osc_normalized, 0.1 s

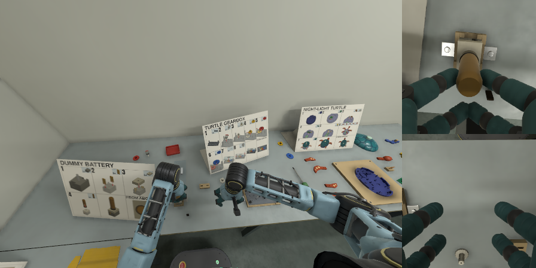R 333 -141 109, 0 0 -100, -1 100 0, 48, tips 19 -32 130, 19 32 131, -19 32 131, -19 -32 131. L 365 87 103, 0 0 -100, 10 -100 0, 15, tips 18 16 129, 19 -16 130, -19 -5 126, -19 4 126. Base. Camera 133 -7 743, 70 -5 -72, -8 -100 0

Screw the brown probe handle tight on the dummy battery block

[0.000, 0.000, 0.000, 0.000, 0.000, 0.000, 0.13, 0.000, 0.000, 0.000, 0.000, 0.000, 0.000, 0.000, 0.000, 0.000, 0.000, 0.000, 0.000, 0.001, 0.015, -0.002, 0.001, 0.001, -0.226, 0.99, 0.000, 0.000, 0.000, 0.000, 0.006, 0.001, 0.000, 0.000, 0.000, 0.000, 0.000, 0.000, 0.000, 0.000, 0.000]
